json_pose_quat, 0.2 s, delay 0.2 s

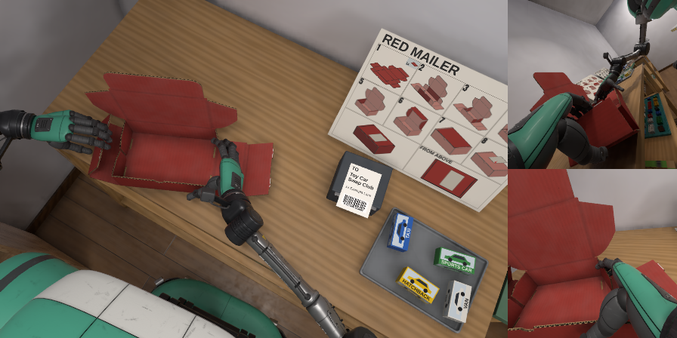R 451 165 54, 0 78 -63, 100 3 4, 96, tips 14 -29 113, 24 119 115, 1 127 113, -13 123 111, -29 118 91. L 379 410 84, 24 -61 -76, -28 70 -65, 69, tips 15 -6 124, 21 -89 126, 4 -92 125, -12 -91 122, -27 -86 110. Base. Camera 200 -77 960, 31 13 -94, 43 -90 2
{"right": {"position": [0.451, 0.165, 0.054], "rotation": [0.295, -0.620, -0.656, -0.313], "gripper": 0.096, "thumb": [0.014, -0.029, 0.113], "index": [0.024, 0.119, 0.115], "middle": [0.001, 0.127, 0.113], "ring": [-0.013, 0.123, 0.111], "little": [-0.029, 0.118, 0.091]}, "left": {"position": [0.379, 0.410, 0.084], "rotation": [0.065, -0.176, 0.920, -0.343], "gripper": 0.069, "thumb": [0.015, -0.006, 0.124], "index": [0.021, -0.089, 0.126], "middle": [0.004, -0.092, 0.125], "ring": [-0.012, -0.091, 0.122], "little": [-0.027, -0.086, 0.110]}, "base": [0.000, 0.000, 0.000]}

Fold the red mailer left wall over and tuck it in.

{"right": {"rotation": [0.296, -0.620, -0.656, -0.313], "thumb": [0.015, -0.030, 0.112], "index": [0.019, 0.125, 0.111], "middle": [0.006, 0.121, 0.115], "little": [-0.029, 0.119, 0.090]}, "left": {"position": [0.382, 0.403, 0.070], "rotation": [0.070, -0.173, 0.908, -0.375], "gripper": 0.047, "thumb": [0.015, -0.017, 0.124], "middle": [0.004, -0.085, 0.125], "ring": [-0.012, -0.087, 0.122], "little": [-0.027, -0.086, 0.109]}}
